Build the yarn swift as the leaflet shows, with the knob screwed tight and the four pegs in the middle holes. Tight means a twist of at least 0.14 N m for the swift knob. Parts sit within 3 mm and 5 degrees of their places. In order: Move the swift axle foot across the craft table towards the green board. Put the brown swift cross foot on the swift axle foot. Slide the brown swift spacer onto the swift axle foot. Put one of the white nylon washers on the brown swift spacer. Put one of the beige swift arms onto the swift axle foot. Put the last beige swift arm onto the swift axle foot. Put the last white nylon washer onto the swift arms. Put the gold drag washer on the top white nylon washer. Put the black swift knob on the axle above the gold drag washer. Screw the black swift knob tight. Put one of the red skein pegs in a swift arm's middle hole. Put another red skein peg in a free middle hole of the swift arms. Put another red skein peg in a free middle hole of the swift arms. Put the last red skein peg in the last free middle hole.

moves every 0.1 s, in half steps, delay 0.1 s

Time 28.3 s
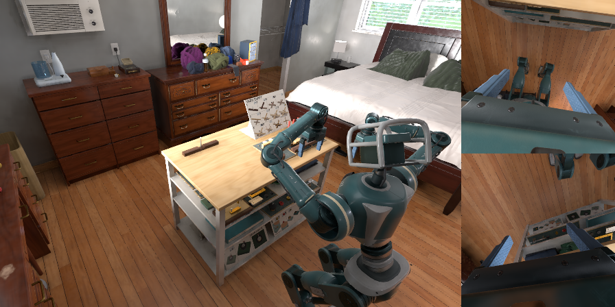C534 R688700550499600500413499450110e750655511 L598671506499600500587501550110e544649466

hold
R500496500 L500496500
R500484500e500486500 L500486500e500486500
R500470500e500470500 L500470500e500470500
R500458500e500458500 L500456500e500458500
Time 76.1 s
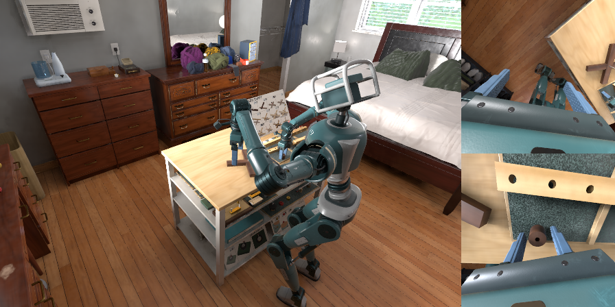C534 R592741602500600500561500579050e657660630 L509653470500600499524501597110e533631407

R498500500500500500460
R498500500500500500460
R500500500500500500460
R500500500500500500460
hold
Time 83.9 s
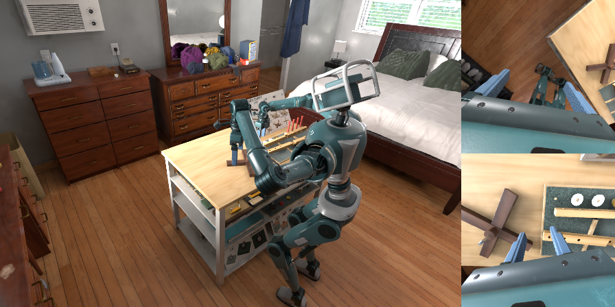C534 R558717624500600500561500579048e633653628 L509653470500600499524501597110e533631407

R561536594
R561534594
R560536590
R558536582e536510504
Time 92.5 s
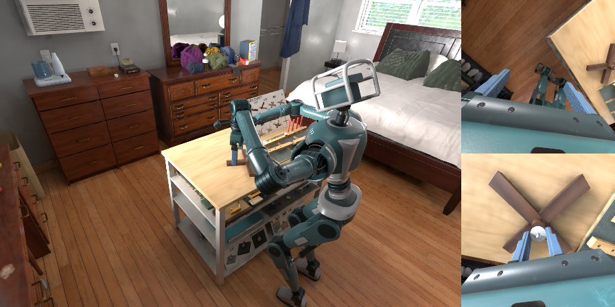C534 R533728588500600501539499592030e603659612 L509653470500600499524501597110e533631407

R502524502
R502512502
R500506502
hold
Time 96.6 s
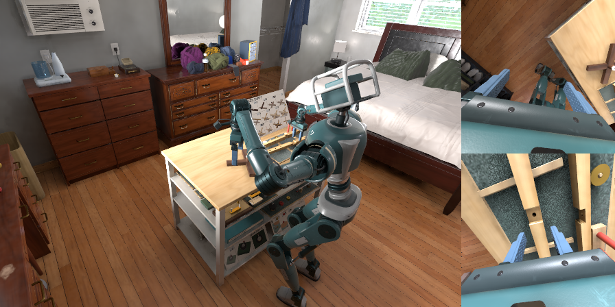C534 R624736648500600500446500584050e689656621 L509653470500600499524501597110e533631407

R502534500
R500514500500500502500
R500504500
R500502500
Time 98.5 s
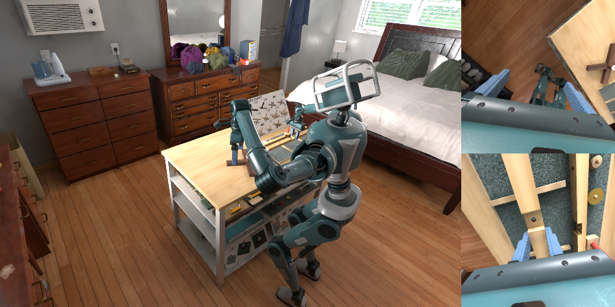C534 R614728642500600501436499577030e683654624 L509653470500600499524501597110e533631406

R400478443500466500500e418494530
R398480441498466502500e411492524
R398482443498466502500e405492519
R400482445500466502500
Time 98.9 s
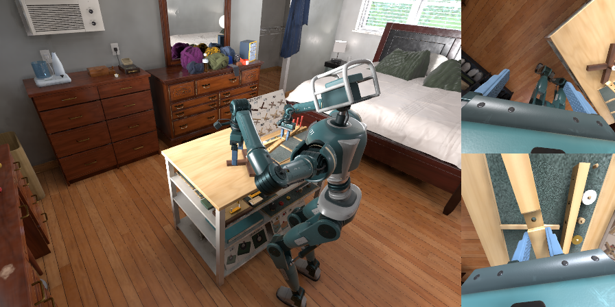C534 R593724630500600500419500558030e664653629 L509653470500600499524501597110e533631407

R400484445500464500500
R402486447500466500500
R402486445500466502500
R402484443500466502500
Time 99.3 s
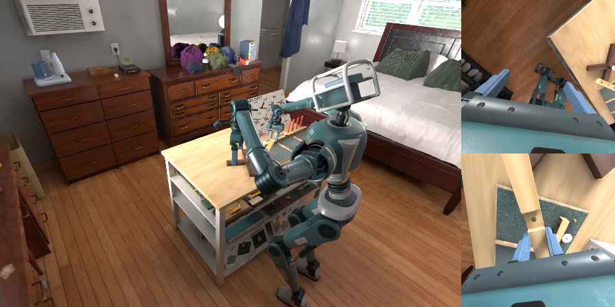C534 R572721618500600501407500536030e642652630 L509653470500600499524501597110e533631407

R402478441498466502500e396488477
R404476440498466500500
R404478444500466502500
R406484446500466502500
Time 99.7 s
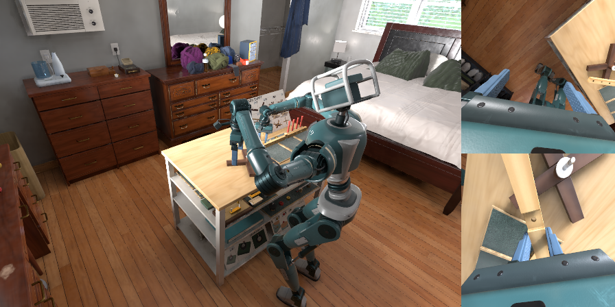C534 R552717606500600500401500511030e621650624 L509653470500600499524501597110e533631407

R417490456500468500500
R429494465500470500500
R452514475500482502500
R473532482
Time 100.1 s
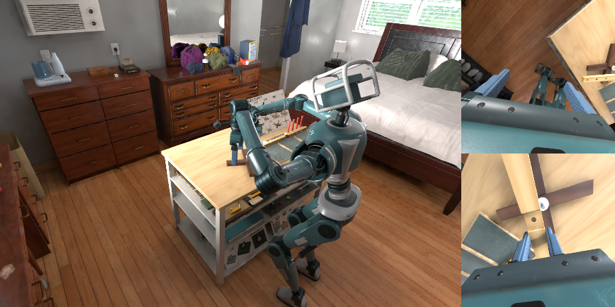C534 R535715597500600500401500488030e606652615 L509653470500600499524501597110e533631407

R489528491
R496510496
hold
hold
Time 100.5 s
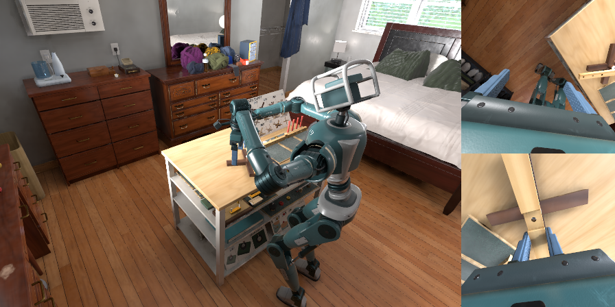C534 R533720595499600500401499488030e605654614 L509653470500600499524501597110e533631407

R502500500
R502502502
hold
R500502502
R500504500
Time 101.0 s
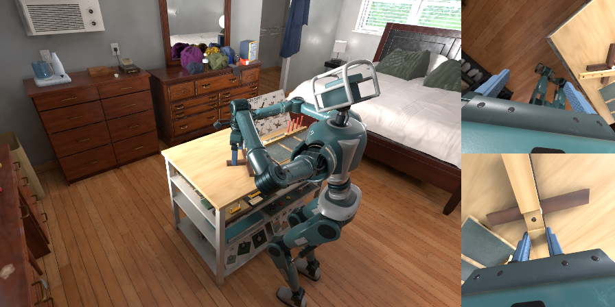C534 R533720596499600500401499488030e605654614 L509653470500600499524501597110e533631407

R500506498
hold
hold
hold
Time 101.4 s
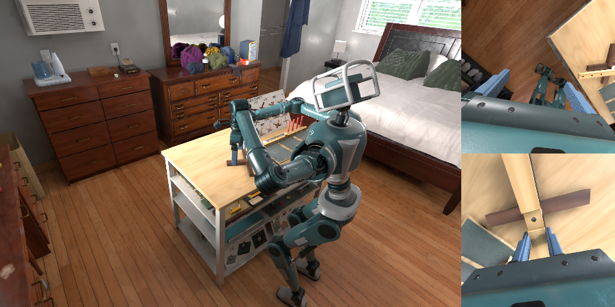C534 R533721595499600500401499488030e605654614 L509653470500600499524501597110e533631407

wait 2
R502506500498500506500
R502512500499500514500
R504512502
R502506502498500504500
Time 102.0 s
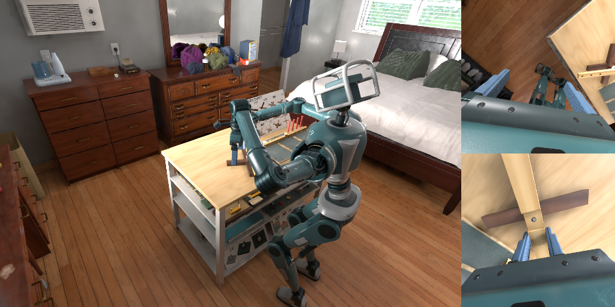C534 R533723596493600500401493488030e608655616 L509653470500600499524501597110e533631407

R496502500498500498500
R492502499500500496500
R496504500501500492500
R500504500501500490500
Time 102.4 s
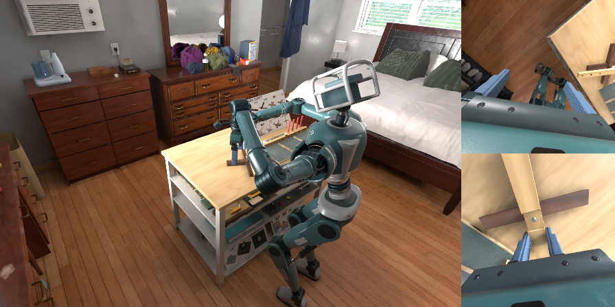C534 R533724596495600499401495488030e606656615 L509653470500600499524501597110e533631407

R502502500501500492500
R500500500
hold
hold
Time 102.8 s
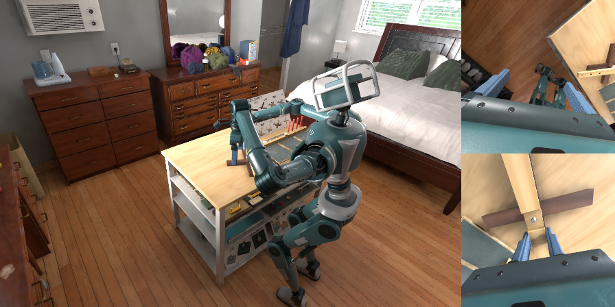C534 R533724596499600500401499488030e604656614 L509653470500600499524501597110e533631407

R498514500
R498530498
R498532500
R498522500
hold
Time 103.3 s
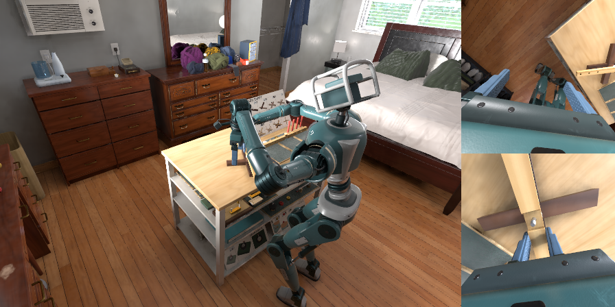C534 R532730596499600500401499488030e604659613 L509653470500600499524501597110e533631407

R500504500
hold
hold
R500502500500500500514
R500502500500500500513
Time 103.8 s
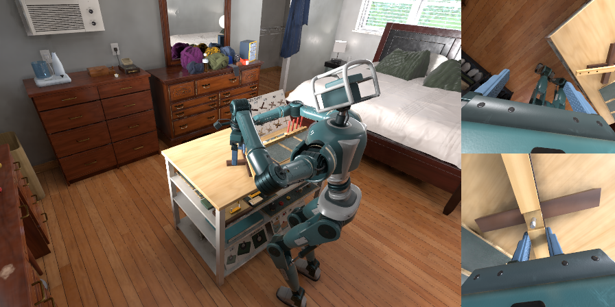C534 R532730596499600500401499488030e604659613 L509653470500600499524501597110e533631407

hold
hold
R502478500
R508440503
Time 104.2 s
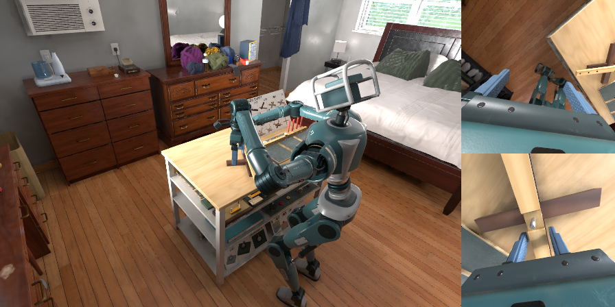C534 R533729596499600500401499488043e604659613 L509653470500600499524501597110e533631407

R521424517502504500497
R539440535504512500507
R556470554504522500500
R571492569506530500500
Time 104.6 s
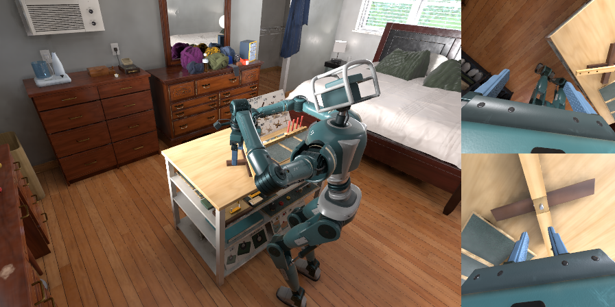C534 R540717602499600502400499496040e612652619 L509653470500600499524501597110e533631407

R581504577508532499500e581488541
R590504580508532497500e585490536
R590504582508532497500e584492530
R584504584508532497500e578494523
